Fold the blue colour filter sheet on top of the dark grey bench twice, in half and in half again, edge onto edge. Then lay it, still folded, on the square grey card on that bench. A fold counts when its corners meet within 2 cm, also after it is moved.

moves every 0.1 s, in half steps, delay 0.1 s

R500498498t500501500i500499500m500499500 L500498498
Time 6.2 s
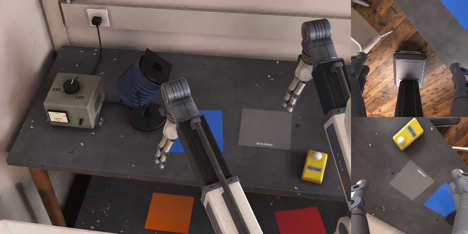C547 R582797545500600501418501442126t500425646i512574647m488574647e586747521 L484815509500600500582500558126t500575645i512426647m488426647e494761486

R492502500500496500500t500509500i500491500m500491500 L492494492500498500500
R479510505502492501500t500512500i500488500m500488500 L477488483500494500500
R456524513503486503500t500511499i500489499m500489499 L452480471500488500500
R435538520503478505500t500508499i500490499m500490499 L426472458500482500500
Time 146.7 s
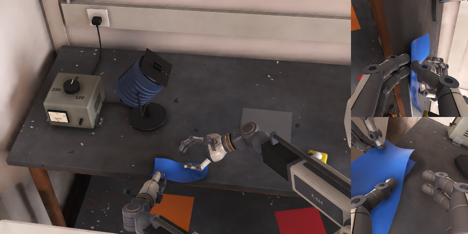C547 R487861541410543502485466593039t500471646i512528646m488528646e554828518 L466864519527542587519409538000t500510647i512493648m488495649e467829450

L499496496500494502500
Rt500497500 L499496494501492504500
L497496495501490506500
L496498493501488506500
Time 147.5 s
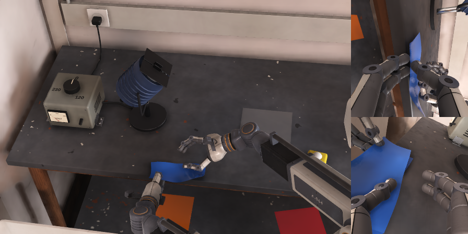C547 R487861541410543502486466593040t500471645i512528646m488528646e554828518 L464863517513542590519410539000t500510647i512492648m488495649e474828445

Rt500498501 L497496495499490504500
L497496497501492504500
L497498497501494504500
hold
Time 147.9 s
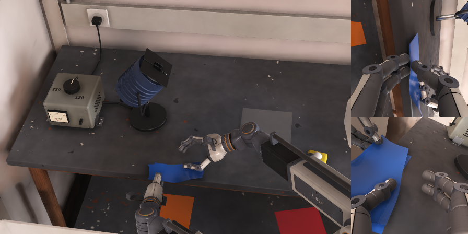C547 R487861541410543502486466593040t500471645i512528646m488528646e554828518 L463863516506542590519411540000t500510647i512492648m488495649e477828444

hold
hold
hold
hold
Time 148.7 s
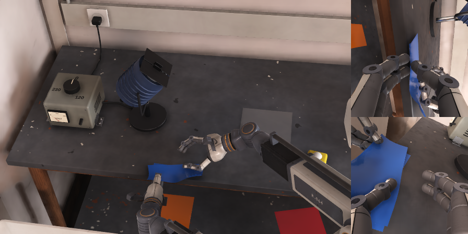C547 R487861541410543502486466593040t500471645i512528646m488528646e554828518 L463863516505542590520411541000t500510647i512492648m488495649e477828444

hold
hold
hold
L502494500502500508500
L504492499504500517500
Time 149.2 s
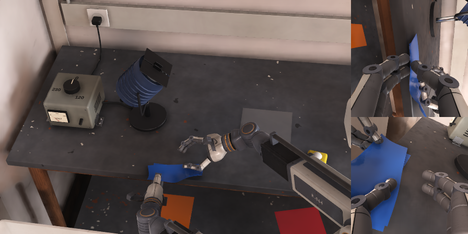C547 R487861541410543502486466593040t500471645i512528646m488528646e554828518 L463863516504542590520411541000t500510647i512492648m488495649e477828444

L506490499509500527500
L506488499513500530500
L506488499514500532500
L506488499514502534500
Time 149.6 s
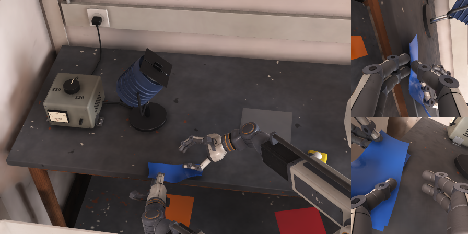C547 R487861541410543502486466593040t500471645i512528646m488528646e554828518 L464861516497536593536414535000t500510647i512492648m488495649e482829442

L508488498514502534500
L508488498514504532500
L508488498514504532500
L508488498514504532500
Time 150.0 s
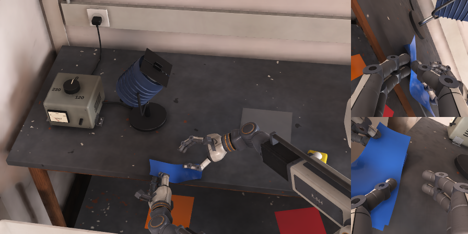C547 R487861541410543502486466593040t500471646i512528646m488528646e554828518 L465859516492526596556421526000t500511647i512493648m488495649e486832440

L508490498512506532500
L508488498512508532500
L508490498512508532500
L510490498512508532500
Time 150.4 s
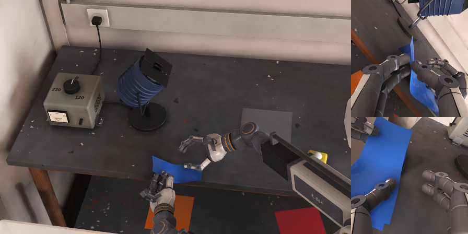C547 R487861541410543502486466593040t500471646i512528646m488528646e554828518 L467857516492515598574434516000t500511647i512493648m488495648e487836439

L510488500510508533500
L510488500510510533500
L512490499510510533500
Rt500497500 L512490497510510533500
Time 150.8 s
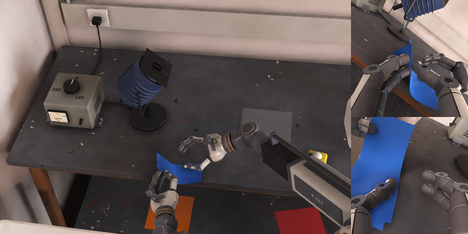C547 R487861541410543502486466593040t500471646i512528646m488528646e554828518 L469855516495507600588452507000t500511647i512493648m488495648e486838438

L512490497508510533500
L512492499508510531500
L510494500506508523500
L506494499504506516500
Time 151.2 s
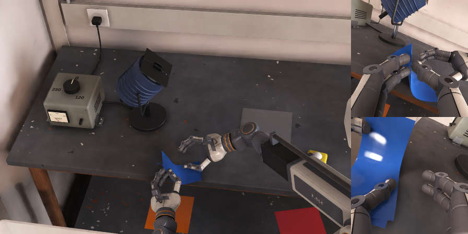C547 R487861541410543502486466593040t500471645i512528646m488528646e554828518 L472853516501501600596473499000t500511647i512493648m488495648e485840438

Rt500498501
hold
hold
L504496499501504506500
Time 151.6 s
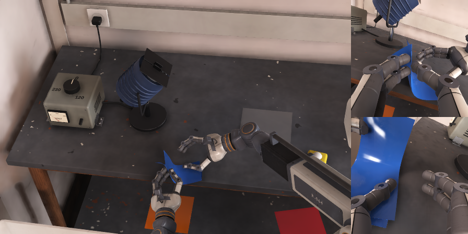C547 R487861541410543502486466593040t500471645i512528646m488528646e554828518 L472853516503500600597478497000t500511647i512493648m488495648e485840438

L506496499502508516500
L508496500502512526500
L512494499504516532500
Rt500499500 L512494499502518534500
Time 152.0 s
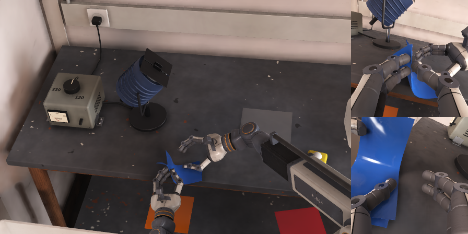C547 R487861541410543502486466593040t500471645i512528646m488528646e554828518 L474853516509500600599491491000t500511647i512493648m488495648e482840439

L512494499500518535500
Rt500499501 L514496499500518535500
L514496499500518535500
L514496499498516535500
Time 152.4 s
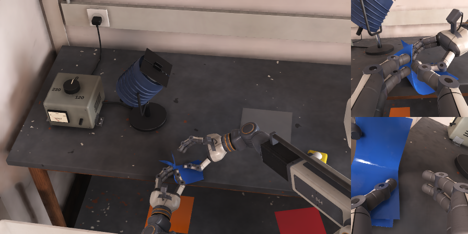C547 R487861541410543502485466593039t500471645i512528646m488528646e554828518 L477852516522503598596515478000t500511647i512493648m488495648e478838440

L514496499496514536500
L516498498496512536500
L516498500498512533500
Rt500498500 L516500500496510534500
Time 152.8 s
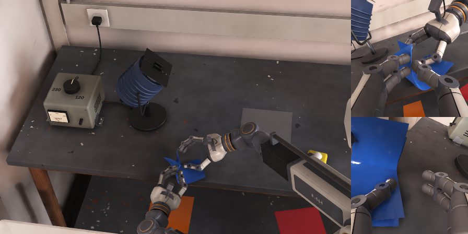C547 R487861541410543502485466593039t500471646i512528646m488528646e554828518 L480852516529512595587538468000t500511647i512493648m488495648e478834441

L515500501496510536500
L514500499496508536500
L514502499496508532500
L512502499496506526500
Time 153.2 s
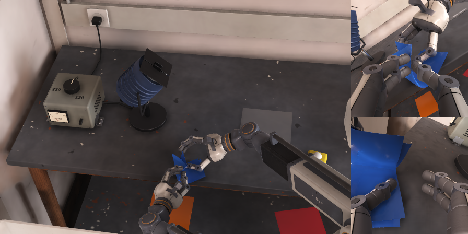C547 R487861541410543502485466593039t500471645i512528646m488528646e554828518 L483853516531522592573557462000t500511647i512493648m488495648e480829442

L508500500496504517500
L504498499498502509500
Rt500497500
hold
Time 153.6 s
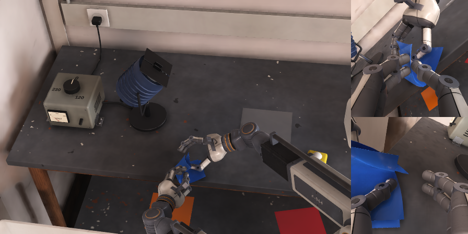C547 R487861541410543502486466593039t500471645i512528646m488528646e554828518 L484853516531527591565564459000t500511647i512493648m488495648e481827443

Rt500497501
hold
Rt500498501 L502498500
L504500501499500504500
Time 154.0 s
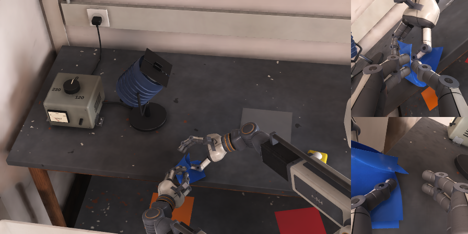C547 R487861541410543502486466593040t500471645i512528646m488528646e554828518 L484853516531527591565564459000t500511647i512493648m488495648e481827443

L509500502499498511500
L513500503498496519500
L517502504499496523500
L517504504498496525500
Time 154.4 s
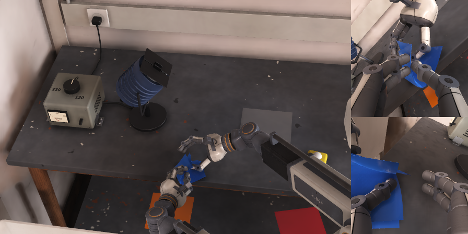C547 R487861541410543502486466593040t500471645i512528646m488528646e554828518 L486854517527531591559569459000t500511647i512493648m488495648e486826443

L517506504497496523500
L514504505498496519500
L511504503499498513500
L506502501498498507500
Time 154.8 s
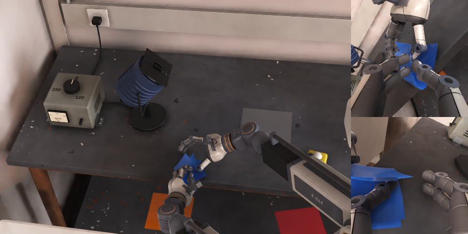C547 R487861541410543502486466593039t500471645i512528646m488528646e554828518 L489855518520535591550577460000t500511647i512493648m488495648e491824443

hold
hold
hold
hold
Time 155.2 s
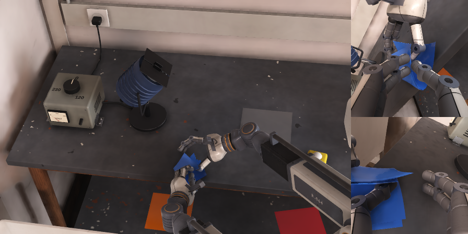C547 R487861541410543502486466593039t500471645i512528646m488528646e554828518 L489856518518537591548577459000t500511647i512493648m488495648e492824443

Lt500493497i500505498m500505497
Lt500498498i500500498m500499498
Lt500503498i500495498m500493498
Lt500505499i500493499m500491499
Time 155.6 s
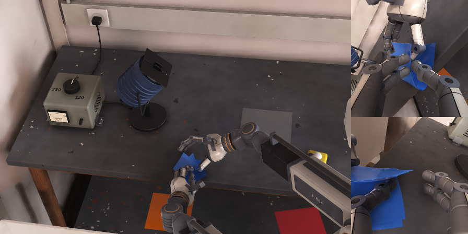C547 R487861541410543502486466593039t500471645i512528646m488528646e554828518 L489856518518537591548577459001t500511646i512492647m488493647e492824443

Li500493500
Lt500503500
hold
hold
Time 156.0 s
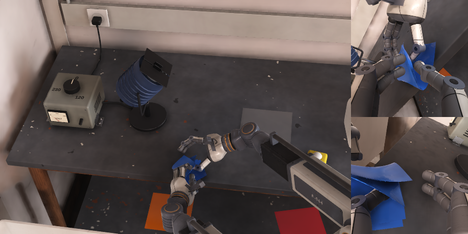C547 R487861541410543502486466593039t500471645i512528646m488528646e554828518 L489856518518537591548577459012t500515646i512486647m488486647e492824443

hold
hold
hold
hold
L500496500496504499500t500501500i500499500m500499500
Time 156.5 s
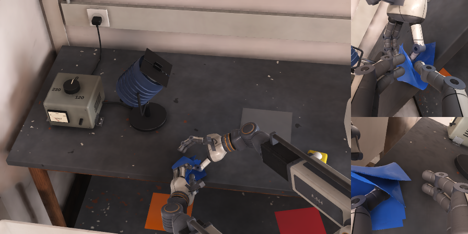C547 R487861541410543502486466593039t500471645i512528646m488528646e554828518 L489856518518537591548577459013t500516646i512485647m488485647e492824443

L500496498487508499500t500504500i500496500m500496500
L497496497479514499500
L497496495475516498500t500503500
L495494495473516498500t500504500i500496500m500496500
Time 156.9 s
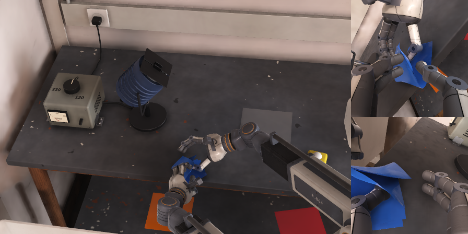C547 R487861541410543502486466593039t500471645i512528646m488528646e554828518 L489856517526547584545571446020t500519646i512482647m488482647e488819446

L495496495475514498500t500504500m500496500
L497496497477514497500t500505500i500495500m500495500
Rt500497501 L497496497479514497500
L497496497481512498500t500505500i500495500m500495500
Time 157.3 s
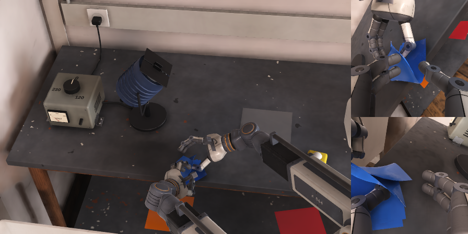C547 R487861541410543502486466593040t500471645i512528646m488528646e554828518 L489855516535560572540560430030t500524646i512477647m488477647e482813452

L497498497481512498500t500503500
L498498499483510498500t500505500i500495500m500495500
L498498499485510498500t500503500
L498498499487508499500t500505500i500495500m500495500
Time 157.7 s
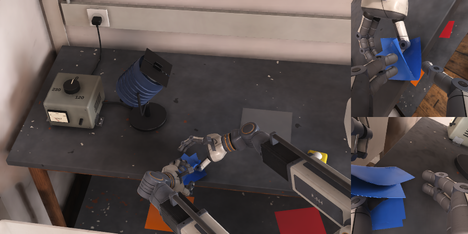C547 R487861541410543502486466593040t500471646i512528646m488528646e554828518 L488855515541568561535550421040t500529646i512472647m488472647e478810458

L498498499489508499500
L498498500489506499500t500505500i500494500m500494500
L498500500491506498500t500503500i500497500m500497500
L500500500491506498500t500506500i500494500m500494500
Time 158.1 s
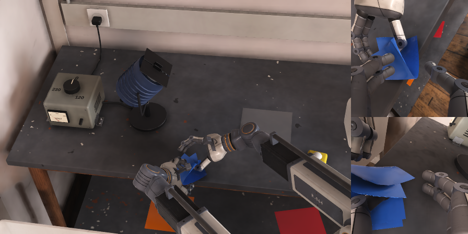C547 R487861541410543502486466593040t500471646i512528646m488528646e554828518 L488856515545572554532544416050t500534646i512467647m488467647e476808462

L498500500493506498500t500504500i500497500m500497500
L498500500494504499500t500506500i500494500m500494500
L497500503494504499500t500503500i500496500m500496500
L499500502494504499500t500505500i500494500m500494500
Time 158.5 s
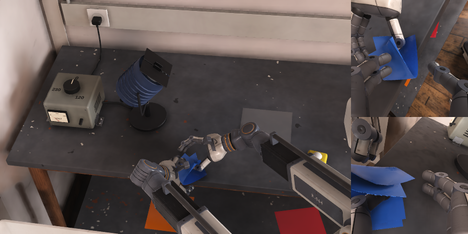C547 R487861541410543502486466593040t500471646i512528646m488528646e554828518 L487856515547574549529539413061t500540646i512462647m488462647e474808466

L497502503494504499500i500496500m500496500
L499502502496504499500t500506500i500494500m500494500
L499502504496504499500t500504500i500496500m500496500
L497502505496502499500t500506500i500494500m500494500
